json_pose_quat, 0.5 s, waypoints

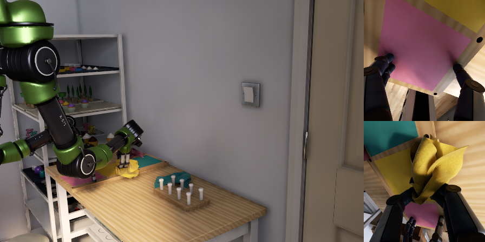R 518 138 835, -1 32 -95, -14 -94 -31, 0, tips 0 -9 146, 12 3 144, -12 2 145. L 350 187 812, 1 1 -100, 37 -93 0, 120, tips 0 69 146, 12 -68 146, -12 -68 146. Base. Camera -204 -1303 1383, 59 78 -21, 80 -60 -3
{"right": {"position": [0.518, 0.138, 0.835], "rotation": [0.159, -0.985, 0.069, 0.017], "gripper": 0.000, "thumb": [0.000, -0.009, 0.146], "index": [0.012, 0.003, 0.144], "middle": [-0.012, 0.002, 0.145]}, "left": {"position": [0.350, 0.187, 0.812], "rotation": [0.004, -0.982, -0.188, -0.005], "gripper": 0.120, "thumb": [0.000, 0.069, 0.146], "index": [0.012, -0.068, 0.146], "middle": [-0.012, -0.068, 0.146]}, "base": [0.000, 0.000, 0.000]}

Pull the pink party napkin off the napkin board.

{"right": {"position": [0.512, 0.139, 0.834], "rotation": [0.158, -0.985, 0.068, 0.018], "thumb": [0.000, 0.027, 0.121], "index": [0.012, -0.019, 0.133], "middle": [-0.012, -0.019, 0.132]}, "left": {"position": [0.349, 0.187, 0.795], "rotation": [-0.002, -0.982, -0.191, 0.001], "gripper": 0.106, "thumb": [0.000, 0.067, 0.147], "index": [0.012, -0.064, 0.148], "middle": [-0.012, -0.061, 0.149]}, "base": [0.000, 0.000, -0.001]}
